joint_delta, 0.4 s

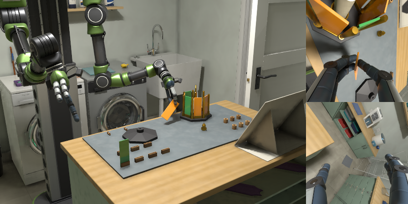R joints 2 51 73 15 -107 23, 845 -224 1214, 80 -4 -59, 53 -41 74, 126, tips 0 -75 146, 12 74 147, -12 74 147. L joints 58 -4 111 60 -78 105, 430 505 969, 46 3 -89, 86 -28 43, 0, tips 0 8 144, 12 -7 146, -12 -7 146. Torso joints 707. Base. Camera 1840 -537 1573, -80 51 -32, 54 84 -2

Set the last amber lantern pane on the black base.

R499500499499501500500i500500500m500500500 L687531513554309216500t500482491i500515493m500516493 B500500500
